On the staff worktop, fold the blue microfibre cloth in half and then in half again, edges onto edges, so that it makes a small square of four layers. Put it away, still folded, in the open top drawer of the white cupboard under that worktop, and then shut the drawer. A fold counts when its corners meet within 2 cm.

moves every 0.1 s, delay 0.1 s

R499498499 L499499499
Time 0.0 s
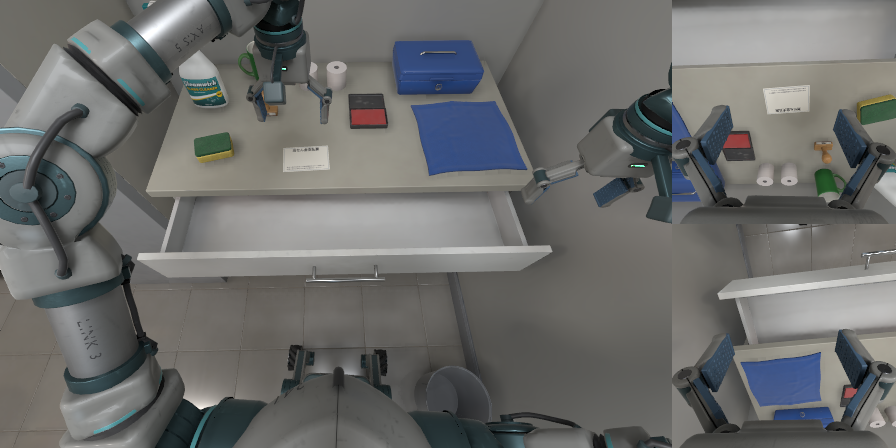C562 R584589309499600499400499505096e615551236 L480587350500600500400500505096e433550287

B504501501
B516502504
B530505507
L497502504 B542507510
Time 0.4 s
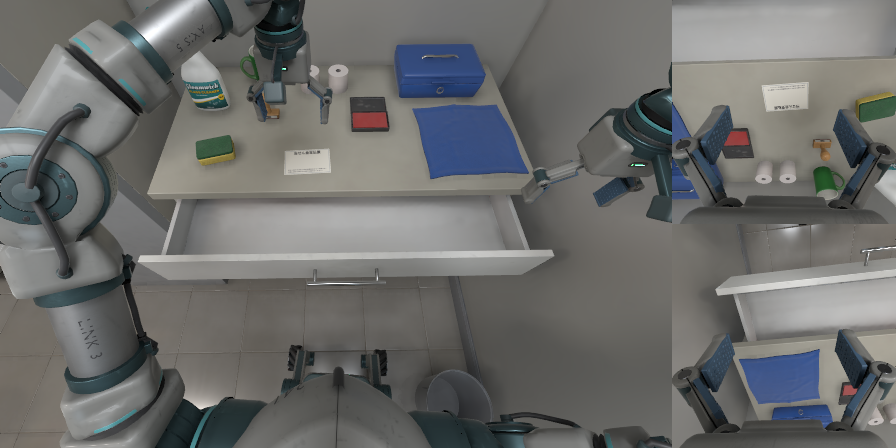C561 R583589309499600500400499505096e614551239 L480586351500600501400500505096e433550289

B551509512
B556510513
B556509513
B551508512
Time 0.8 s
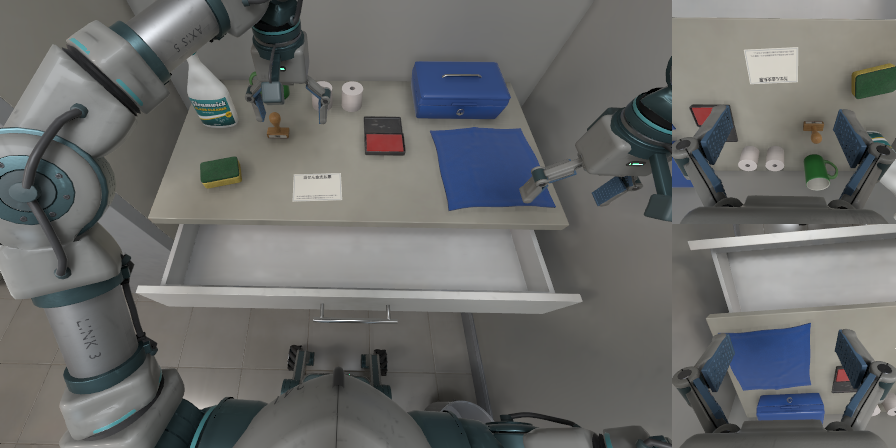C562 R583589309499600499400499505096e614550236 L479587350500600500400500505096e433550286

B541506510
B528504507
B513502503
L501496494
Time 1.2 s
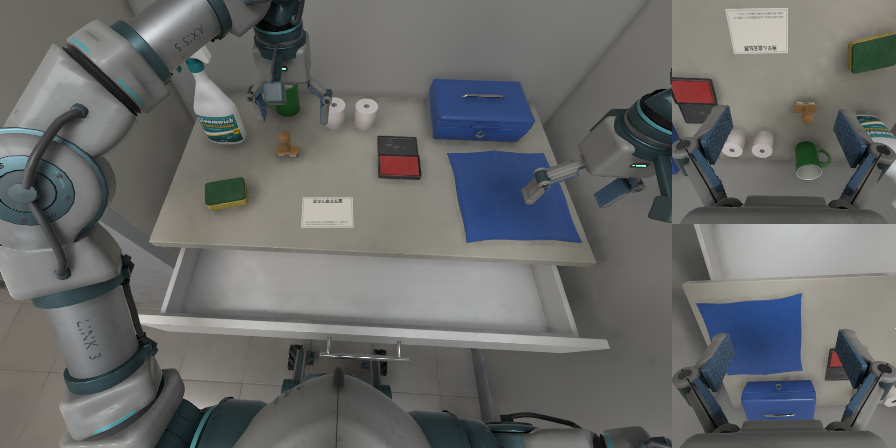C562 R584589308499600499400499505096e616551234 L480587349500600500400500505096e434550285

hold
hold
hold
hold
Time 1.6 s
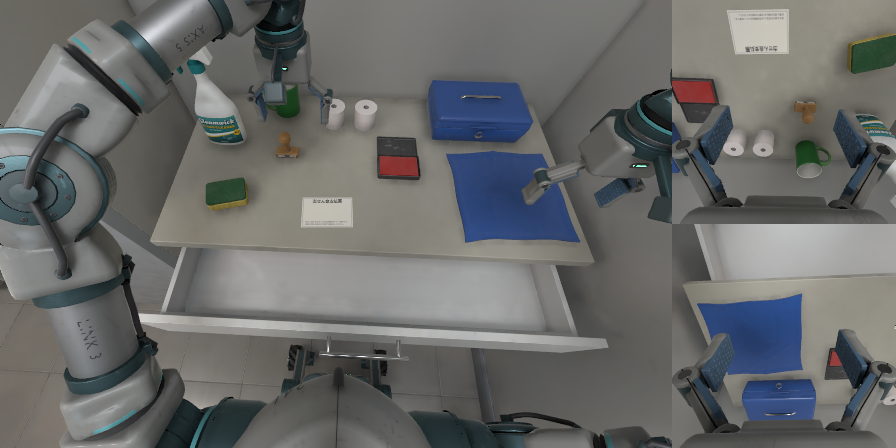C562 R584589309499600499400499505096e615551236 L480587350500600500400500505096e433550287

hold
hold
hold
hold
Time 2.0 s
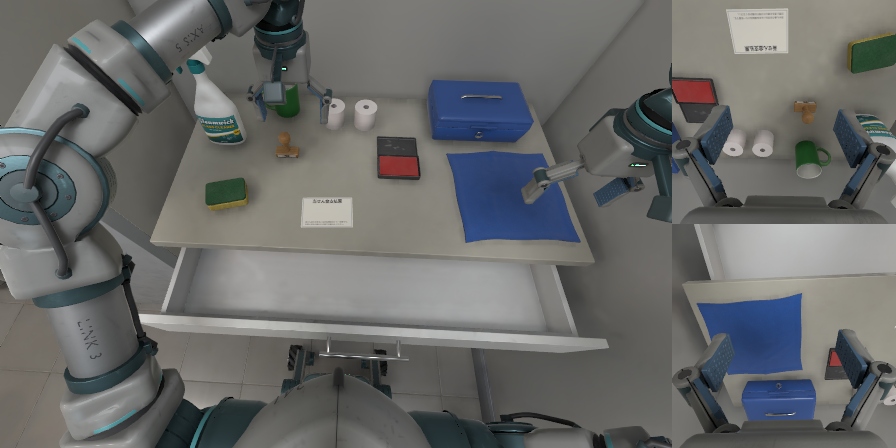C561 R584589309499600499400499505096e615551236 L480587350500600500400500505096e433550287

R509507501498490498494 L518508493498490498494
R520516503496481496488 L537517486495481495488
R526520505495478495500 L546520485494478495500
R525519504495477495494 L545520485494477495493
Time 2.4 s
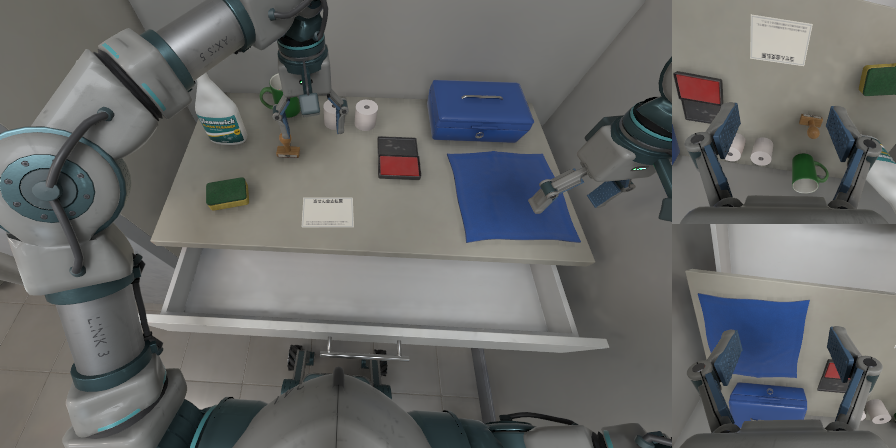C562 R591595310504600495402503482084e618555239 L493593346506600495402505481084e439551288

R523518504495477494500 L544520484494477494500
R522518503495477494494 L543519484495478493494
R522518503495478494500 L542520485495478493500e519504503
R522519504495478494494 L543521485494477494494
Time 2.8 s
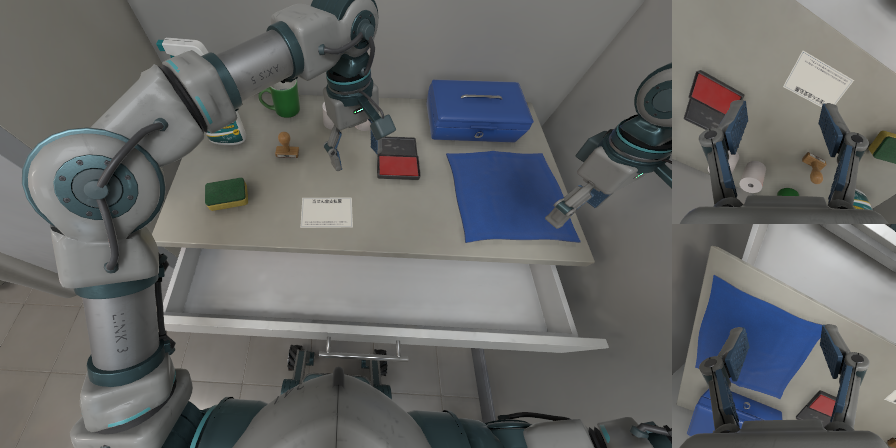C562 R602604312515598490415507449072e621560242 L513603340516598491415509449071e446553289

R523519504495477495500 L543520485494477494500
R523519505496477495494 L543521485494477494494
R522519504496478495500 L543520485495478494500
R521519504495478494494 L543521485495477493494e523505499
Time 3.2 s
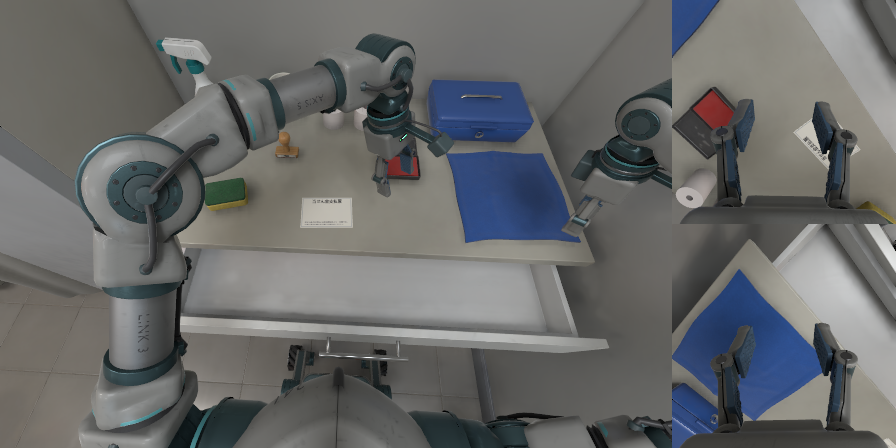C562 R612614315525596490438508422059e624565244 L533612334527596489438509422059e454555290

R522520504495477494500 L542521486495477493500e522507501
R522520504496477495494 L542521486495477494494e521511504
R521520504496478495500 L542521486495477494500e521514505
R520521504495478495494 L542523486495478494494e522516505
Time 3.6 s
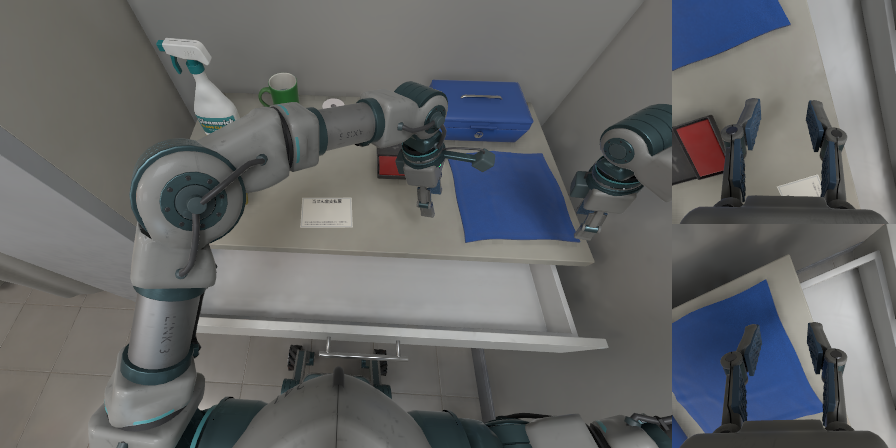C561 R622624317535593493469505405047e628571244 L552623328538592493470506405046e463558290

R520521504495477495500 L542523486495477493500e523518506
R520521504496479495500 L541523487495479494500e523521505
R519522503498487496500 L541525486497487496500e528529507
R517520503 L538523488e529531505
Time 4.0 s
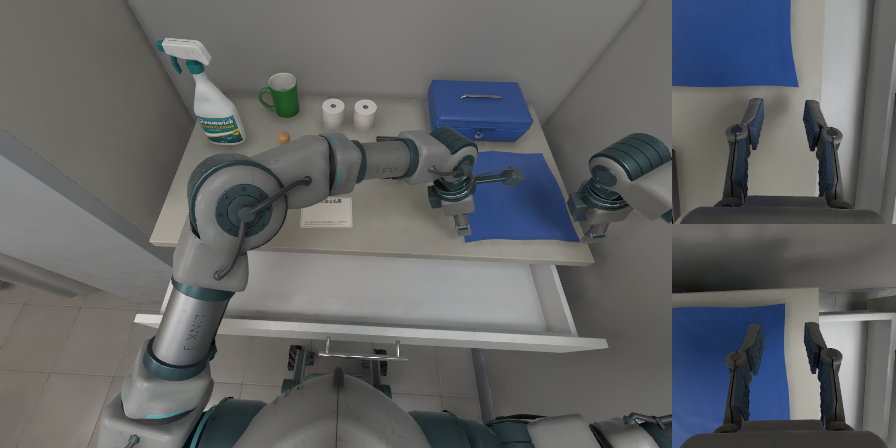C561 R632634319542591499498500400041e631577243 L570634323546589498497499400040e474567292

R510512502 L523513492501499498500e519521503
L506503496
hold
R497497498
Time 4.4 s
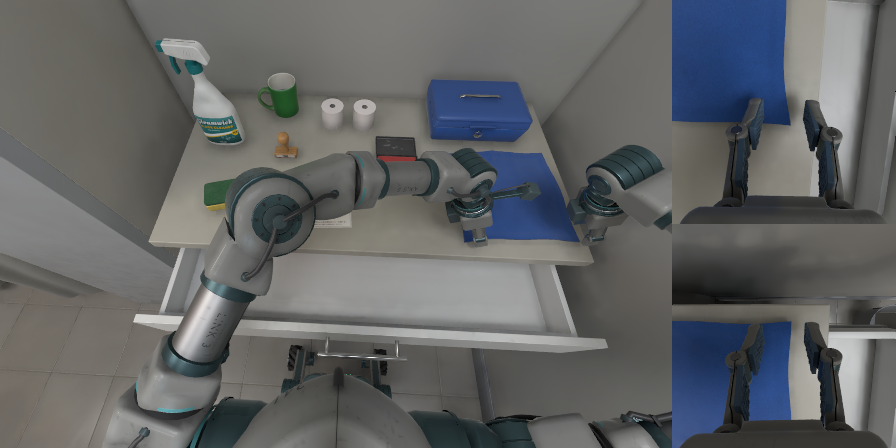C562 R634638320542591499498500400041e631578243 L576638321547588499498500400040e477571293

hold
hold
R499497499 L499498499
L498497499
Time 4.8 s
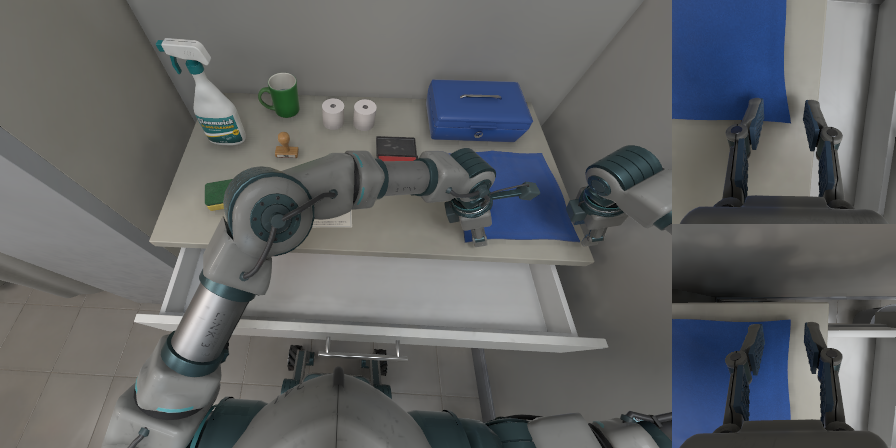C562 R634638320542591499498500400041e631578243 L576638321547588499498500400040e477571293

R498497498
hold
hold
hold
R498508498 L498508498e502510505
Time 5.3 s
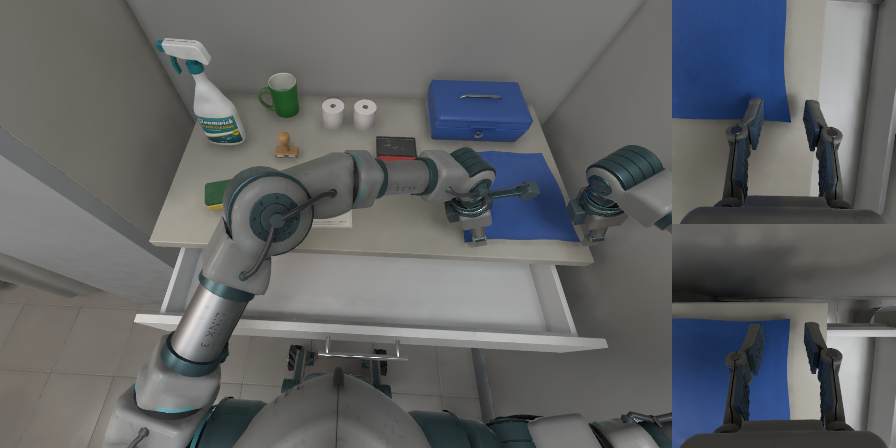C562 R634638320542591499498500400041e632578243 L576638321547588499498500400040e477570293

R497517498 L496518497e500515509
R498520499 L497521498e502516508
R498518499 L498517499e504513505
R498509499 L498510498e505510503
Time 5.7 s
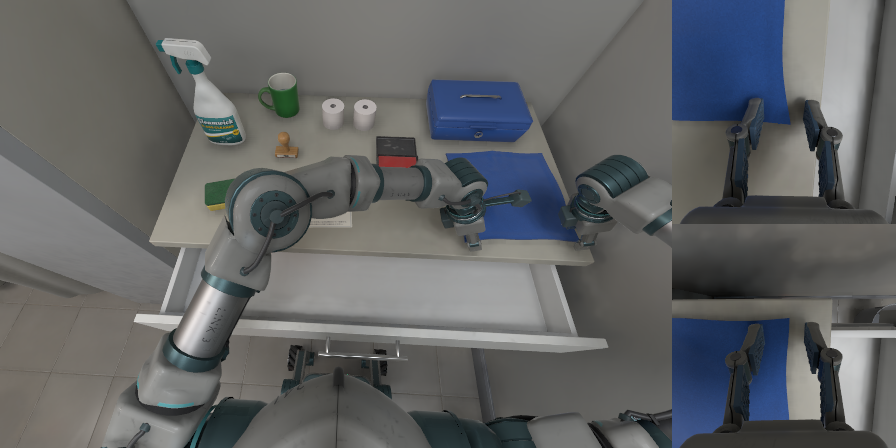C562 R634645320543590499498500400041e632581244 L576644321548588500498501400040e476574295

R499505498 L498510496
hold
hold
R499503499498499501486 L499506499498500502485
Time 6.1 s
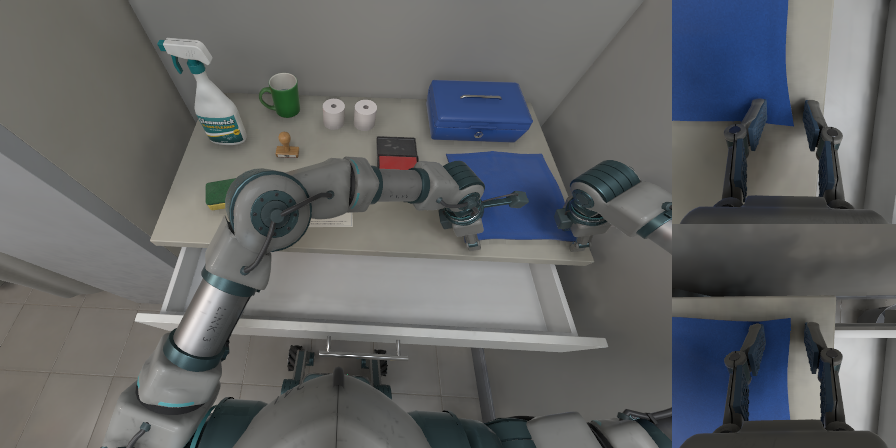C561 R634645320543590501498502400041e633581245 L576644322549587501499502400040e477574296

R498501500498499501472 L498503501498500502472
R499501501 L498502501
R500502500498500500473 L499502500498501501490
R500502500 L500503499499501501493
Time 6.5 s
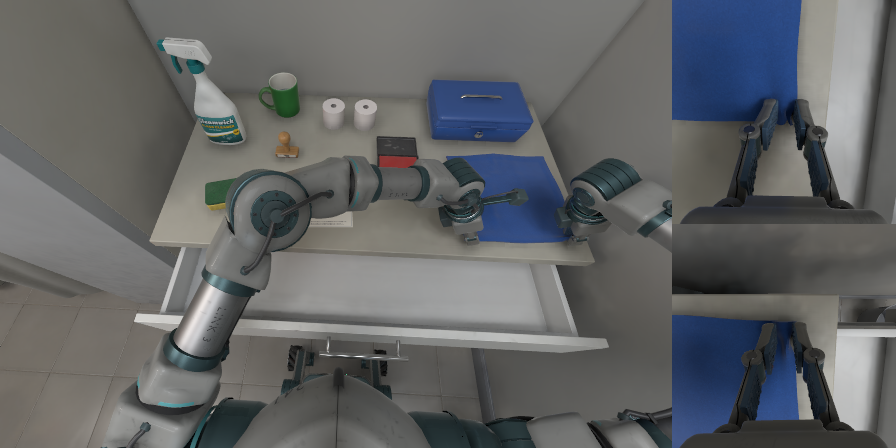C561 R633645321543590500499501400011e632580245 L576644322548588500499501400013e477575296

L500503500500500501492
R500502500 L499502500499500501491
hold
R500500499 L500501500500500500495
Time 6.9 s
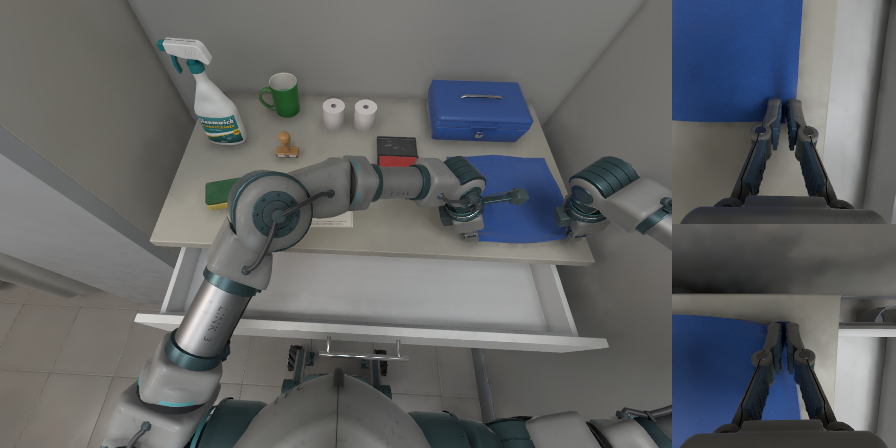C561 R633645321543590500499500400004e632580246 L576644323547588499498500400006e477575297

R500495499 L500496500
R500478498 L499479498
R500459496 L499460496
R498450491 L498450492500500500500
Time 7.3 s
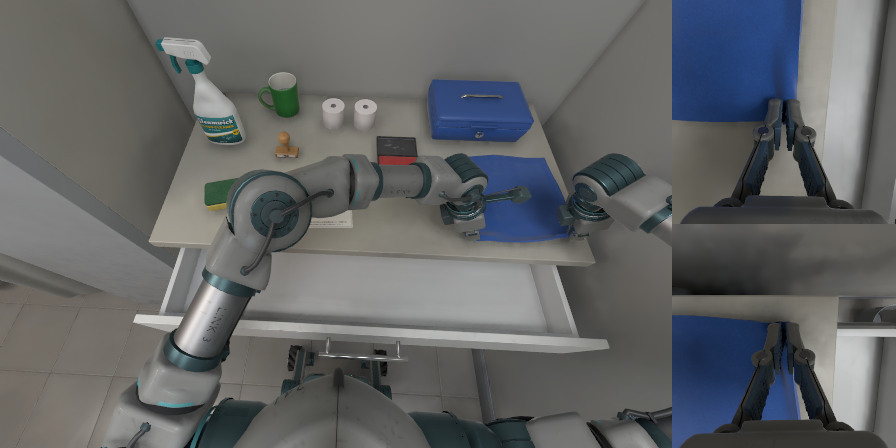C562 R633639320542591499499500400004e631577242 L575638322547588500498500400003e475571293

R498450489500501500500 L497451489
R498452487 L498453488
R498456487 L498457487
R499473491 L499473491e505492491
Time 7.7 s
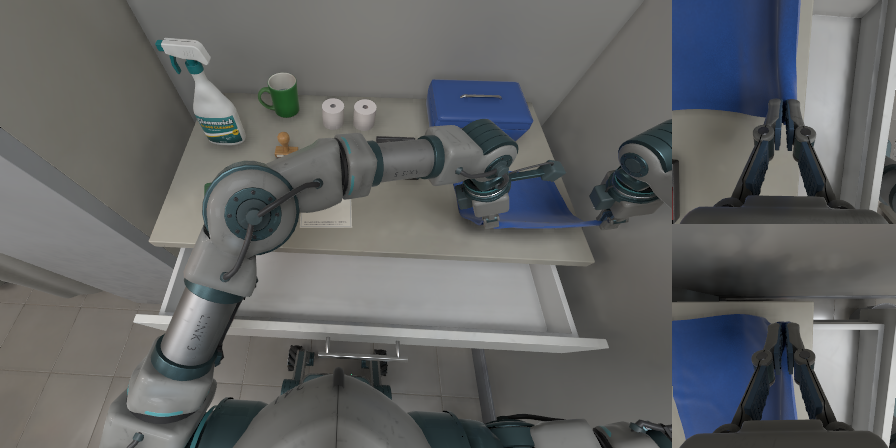C562 R633618316542591500498501400004e629572238 L575617318547588500498500400003e474563289

R499490496 L499490496
hold
hold
hold
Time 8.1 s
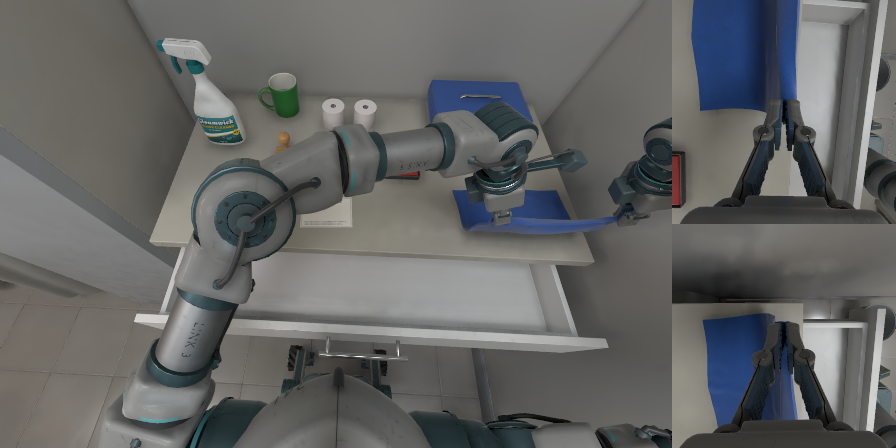C562 R633614315542591499498500400004e629571238 L575613317547588499498500400003e474562288

hold
R499497498
L498499498
R498498499
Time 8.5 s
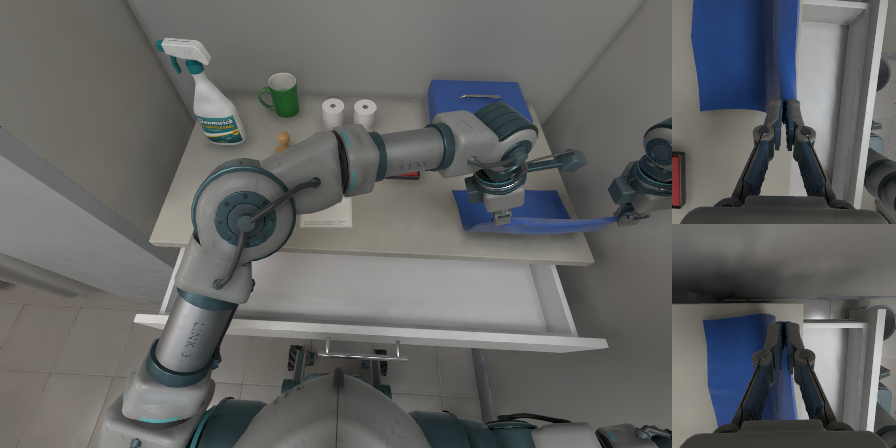C561 R633614315542591499498500400004e629571238 L575613317547588499498500400003e474562288

hold
hold
hold
hold
R496505510 L495505509500501499500
